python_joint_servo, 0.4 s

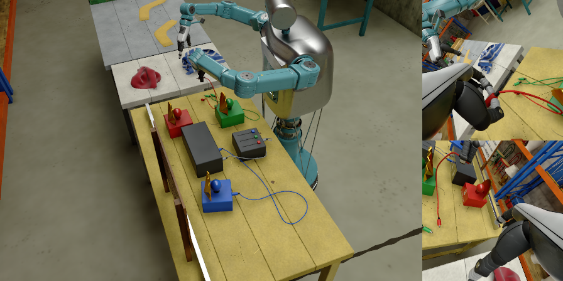R joints 86 68 -60 96 101 -74 -22, 517 -330 1058, 0 0 -100, 66 75 0, 72, tips 15 -12 123, 15 105 124, 6 44 74. L joints 106 12 -91 76 120 -62 -45, 490 -67 1041, 5 -2 -100, 23 97 -1, 2, tips 19 -34 106, 20 -57 107, 6 -45 63. Torso joints 282. Base. Camera 788 1453 2159, -15 -69 -71, -96 26 -6
right.servo_j([1.495, 1.180, -1.040, 1.669, 1.760, -1.299, -0.387])
right.gripper.move(0.072)
right.move_thumb(0.015, -0.012, 0.123)
right.move_index(0.015, 0.105, 0.124)
right.move_middle(0.006, 0.044, 0.074)
left.servo_j([1.852, 0.201, -1.586, 1.319, 2.099, -1.089, -0.792])
left.gripper.move(0.002)
left.move_thumb(0.019, -0.034, 0.106)
left.move_index(0.020, -0.057, 0.107)
left.move_middle(0.006, -0.045, 0.063)
torso.move(0.282)
base.move(0.000, 0.000, 0.000)

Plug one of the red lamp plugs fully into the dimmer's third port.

right.servo_j([1.495, 1.179, -1.039, 1.668, 1.761, -1.298, -0.389])
right.move_index(0.015, 0.105, 0.123)
left.servo_j([1.844, 0.206, -1.588, 1.319, 2.100, -1.099, -0.792])
left.gripper.move(0.000)
left.move_thumb(0.020, -0.041, 0.103)
left.move_index(0.020, -0.050, 0.104)
